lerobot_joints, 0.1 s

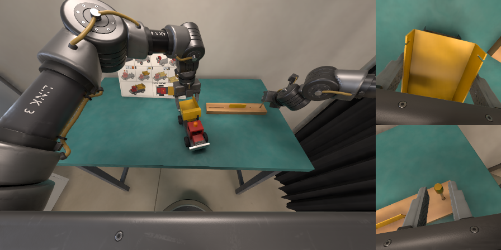R joints 109 55 -123 111 -47 -42 -31, 636 -414 108, 75 -18 -64, -23 -97 0, 30. L joints 109 -7 -118 65 -70 30 -2, 589 5 110, -1 0 -100, 27 -96 0, 83. Torso joints 704. Base. Head 0 52. Camera 126 0 533, 62 0 -79, 0 -100 0
{"right_j1.pos": 108.5, "right_j2.pos": 55.0, "right_j3.pos": -122.6, "right_j4.pos": 111.5, "right_j5.pos": -46.6, "right_j6.pos": -42.0, "right_j7.pos": -31.4, "right_grip.pos": 27, "left_j1.pos": 109.1, "left_j2.pos": -7.5, "left_j3.pos": -117.5, "left_j4.pos": 64.6, "left_j5.pos": -70.5, "left_j6.pos": 30.3, "left_j7.pos": -1.6, "left_grip.pos": 76, "t1.pos": 704.2, "forward.pos": 0.0, "left.pos": 0.0, "turn_left.pos": 0.0, "pan.pos": 0.1, "tilt.pos": 51.9}

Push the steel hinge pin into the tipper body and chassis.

{"right_j1.pos": 107.4, "right_j2.pos": 54.6, "right_j3.pos": -122.6, "right_j4.pos": 110.0, "right_j5.pos": -44.9, "right_j6.pos": -41.8, "right_j7.pos": -32.8, "right_grip.pos": 27, "left_j1.pos": 109.0, "left_j2.pos": -7.3, "left_j3.pos": -117.3, "left_j4.pos": 65.3, "left_j5.pos": -70.3, "left_j6.pos": 29.7, "left_j7.pos": -1.2, "left_grip.pos": 67, "t1.pos": 704.3, "forward.pos": 0.0, "left.pos": 0.0, "turn_left.pos": 0.0, "pan.pos": 0.2, "tilt.pos": 51.9}
